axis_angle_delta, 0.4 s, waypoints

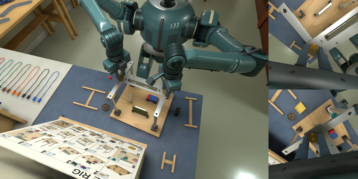R 421 -121 260, 0 0 -100, -89 46 0, 24. L 441 102 259, 0 1 -100, -83 -55 -1, 24. Base. Camera 775 105 805, -47 -22 -86, -32 94 -6

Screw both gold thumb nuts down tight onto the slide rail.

right position: 0.0 0.0 0.0; rotation: 0.01 0.00 1.00 1.5; gripper: 3.9
left position: 0.0 -0.1 -0.1; rotation: 0.01 0.02 1.00 2.5; gripper: 3.9
